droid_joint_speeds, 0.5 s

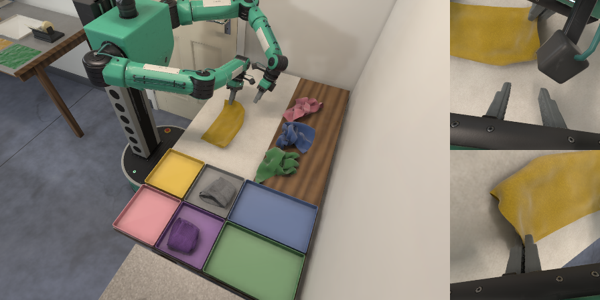R joints 83 -18 -107 69 -90 103 -87, 469 141 44, -4 -50 -86, -8 -86 50, 2. L joints 93 35 -107 84 118 -75 -143, 609 156 108, -28 -28 -92, 3 95 -30, 42. Torso joints 607. Base. Camera 894 -853 1013, -26 56 -79, 91 42 0

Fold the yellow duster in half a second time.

[0.02, 0.01, 0.02, 0.06, 0.02, 0.02, 0.04, 1.00, 0.00, 0.00, 0.00, 0.00, 0.00, 0.00, 0.00, 0.62, 0.000, 0.000, 0.000, 0.000]
